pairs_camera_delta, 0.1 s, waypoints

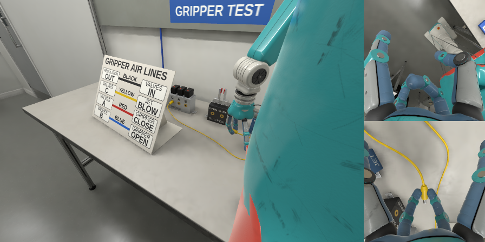R 199 34 531, 7 78 63, -100 5 5, 96, tips 0 -95 109, 95 0 109, 0 15 127, -16 0 127. L -310 -190 -67, 0 82 58, 54 -49 68, 50, tips 0 32 123, 73 0 123, 0 -32 123, 17 0 79. Base. Head -57 35. Camera 412, 0 -81 -58

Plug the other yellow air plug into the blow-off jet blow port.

R: position x=+5 y=+1 z=-1 rotation rx=+1.4 ry=+10.1 rz=+4.6 grip=-14 thumb thumb_x=+0 thumb_y=-1 thumb_z=-1 index index_x=+0 index_y=+0 index_z=+1 middle middle_x=+0 middle_y=-7 middle_z=-3 ring ring_x=+7 ring_y=+0 ring_z=-3 | L: position x=+0 y=+0 z=-1 rotation rx=+0.1 ry=-0.2 rz=+0.0 grip=+1 thumb thumb_x=+0 thumb_y=+0 thumb_z=+0 middle middle_x=+0 middle_y=+0 middle_z=+0 ring ring_x=+0 ring_y=+0 ring_z=+0 | base forward=+0 left=+0 turn_left=+0.0 | head pan=+0.4 tilt=+0.0
